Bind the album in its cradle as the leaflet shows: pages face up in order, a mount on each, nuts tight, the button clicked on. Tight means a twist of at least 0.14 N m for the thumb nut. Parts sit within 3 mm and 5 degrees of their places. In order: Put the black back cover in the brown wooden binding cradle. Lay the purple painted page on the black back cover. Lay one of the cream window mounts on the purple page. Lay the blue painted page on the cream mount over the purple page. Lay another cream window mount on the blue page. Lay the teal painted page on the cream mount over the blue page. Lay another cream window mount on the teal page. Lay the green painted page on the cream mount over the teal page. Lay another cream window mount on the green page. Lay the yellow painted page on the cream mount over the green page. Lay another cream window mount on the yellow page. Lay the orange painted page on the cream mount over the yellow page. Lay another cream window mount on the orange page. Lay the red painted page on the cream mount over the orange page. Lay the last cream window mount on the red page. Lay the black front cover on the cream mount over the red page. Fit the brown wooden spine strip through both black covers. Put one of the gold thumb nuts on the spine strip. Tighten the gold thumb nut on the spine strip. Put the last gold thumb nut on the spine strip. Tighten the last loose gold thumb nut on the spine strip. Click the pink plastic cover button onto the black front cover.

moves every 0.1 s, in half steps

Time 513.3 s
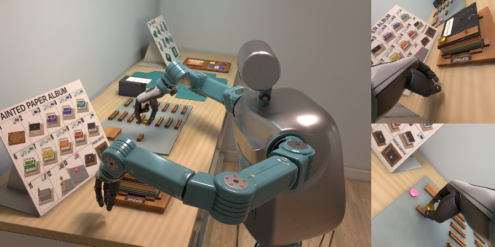C521 R473653658500600499400500509009t515530624i515564625m507545563e524632719 L459666526500600500551501414010t515466625i521441625m504441625e534627477

R509486415500474500500
R507488413500474498500e435502448
R505488414500476498500e441488447
R507486415500476500500e447480449
R507486415498474500500
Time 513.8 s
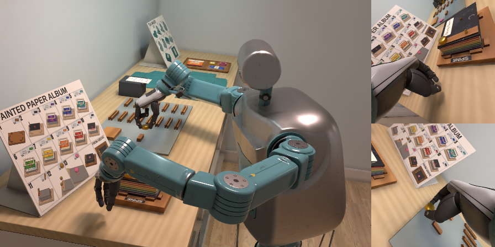C521 R475649635501600500401501485009t515531624i515564625m507545563e507631705 L459666526500600501551501414010t515466625i521441625m504441625e534627477

R507488415498474500500e457478448
R507488415500474500500
R509488417500474500500e463480444
R509490417498474500500
R509492419498472500500
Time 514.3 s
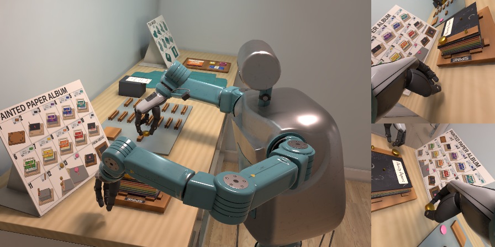C521 R477646612501600500408501462009t515531624i515564625m507545563e496626689 L459666526500600500551501414010t515466625i521441625m504441625e534627477

R511492419498472500500
R511496419500472500500
R511498419500472502500
R515500423498472502500
R518502425498470500500
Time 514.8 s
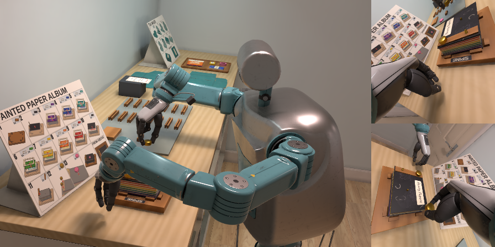C521 R480645591500600500421500439009t515531624i515564625m507545563e489626672 L459666526500600500551501414010t515466625i521441625m504441625e534627477

R516504425498470500500
R515504423500470500500
R515504423500470500500e493496444
R516502425498470500500
R516502425498470500500
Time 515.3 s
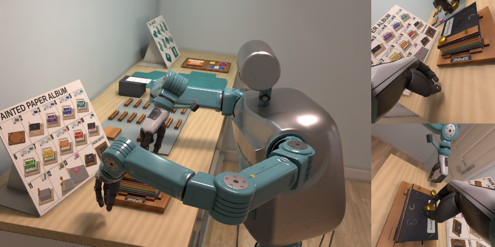C521 R485646570501600501441501419009t515531624i515564625m507545563e487626656 L459666526500600500551501414010t515466625i521441625m504441625e534627477

R514506427498472500500
R508514433498478500500
R501518442498486500500
R495520456500490500500
R496516470
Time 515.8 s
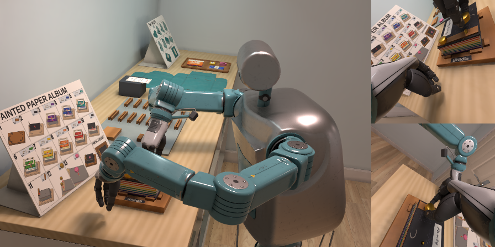C521 R486650553501600501457501410009t515531624i515564625m507545563e488628642 L459666526500600501551501414010t515466625i521441625m504441625e534627477

R497510486
hold
hold
hold
R500500498
R498502498
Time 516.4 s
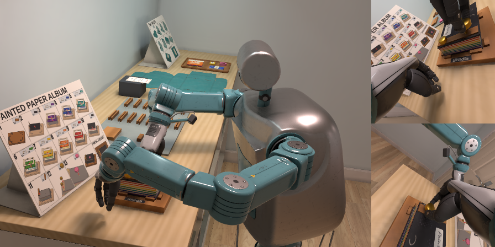C521 R486651551501600500457501410009t515531624i515564625m507545563e488629641 L459666526500600501551501414010t515466625i521441625m504441625e534627477

R498506498
R498506498
R498506498
hold
hold
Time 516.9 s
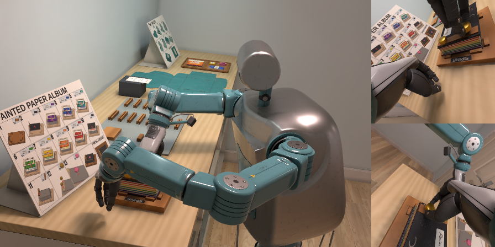C521 R485652551501600500457501410009t515531624i515564625m507545563e488629641 L459666526500600501551501414010t515466625i521441625m504441625e534627477

hold
hold
R500502502
hold
R500502502
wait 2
R500500500500498500500
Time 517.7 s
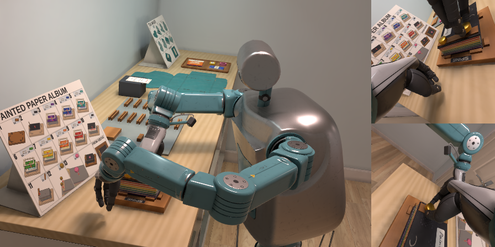C521 R485653551501600500457501410009t515531624i515564625m507545563e488630641 L459666526500600501551501414010t515466625i521441625m504441625e534627477

hold
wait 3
R500502500
hold
R500502500
R500502500
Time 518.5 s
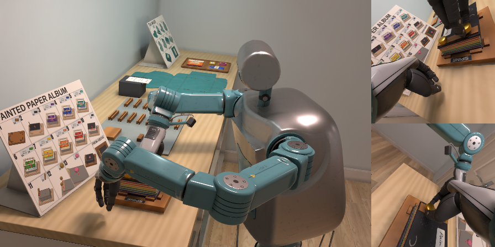C521 R485653551501600500458501409009t515531624i515564625m507545563e488630641 L459666526500600501551501414010t515466625i521441625m504441625e534627477

R500504500
R500504500
hold
R500502500
hold
R500504500
hold
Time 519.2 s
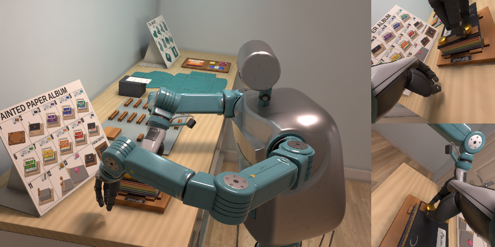C521 R485654551501600500458500409009t515530624i515563625m507545563e488631642 L460666526500600501551501414010t515466625i521441625m504441625e534627477

hold
Rt501511497i502489497m500500501
Rt500500499i500500499m500500502
Rt500495500i500505500m500500503
Rt496496500i504504500
Rt490499500i509501500m500500502
Rt486504500i513496500m500500502
Rt487507500i512493500
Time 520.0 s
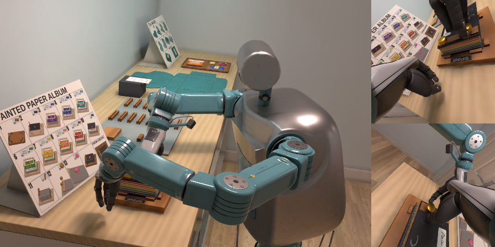C521 R485655551501600500458501409014t506527624i524566625m506545566e488631642 L459666526500600501551501414010t515466625i521441625m504441625e534627477

Rt494509500i506492500m500500502
Rt503511499i499490498
Rt510513499i494487497
Rt512509499i494490497
Ri494491497m500500501
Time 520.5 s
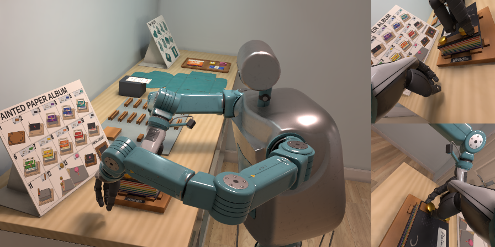C521 R485655551501600500458501409001t502535624i529558625m506545568e488631642 L459666526500600501551501414010t515466625i521441625m504441625e534627477

Rt511508499
Rt511509498i494491496
Rt511510497i494491496
Rt512510497i494490496
Rt512511496i495489495
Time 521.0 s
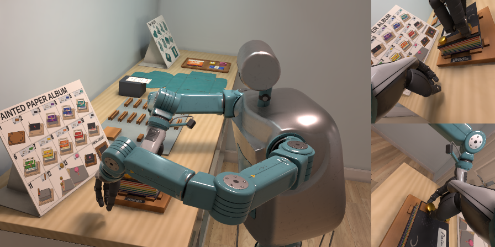C521 R485655551501600500458501409006t506532625i523561625m506545569e488631642 L459666526500600501551501414010t515466625i521441625m504441625e534627477

Rt511512496i495489496
Rt510514496
Rt504500500i496500500
Rt503498500i499502500
Rt501496499i499504499
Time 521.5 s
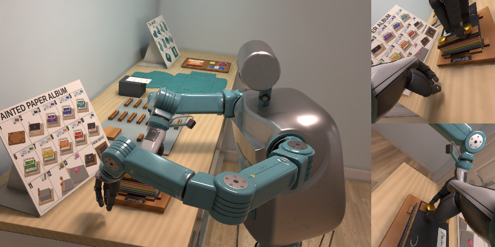C521 R485655551501600500458501409012t514528625i515565626m507545569e488631642 L459666526500600501551501414010t515466625i521441625m504441625e534627477

Rt499497499i502503499
Rt493499500i506501500
Rt488503500i512497500
Rt486507500i513494500
Rt491508500i509493500
